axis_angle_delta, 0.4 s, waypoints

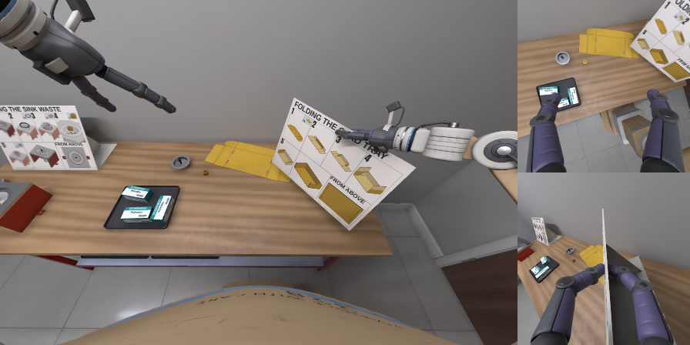R 531 -255 336, 66 64 -40, 55 -77 -32, 0, tips 0 -4 144, 0 9 145. L 414 242 496, 38 -22 -90, -23 -96 13, 126, tips 0 75 146, 0 -74 147. Base. Head 0 52. Camera 91 -1 694, 62 0 -79, 0 -100 0

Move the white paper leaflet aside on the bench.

right position: 7.5 -11.8 0.1; rotation: 0.01 -0.01 -1.00 29.1; thumb: 0.0 2.0 -1.2; index: 0.0 -3.3 -2.0
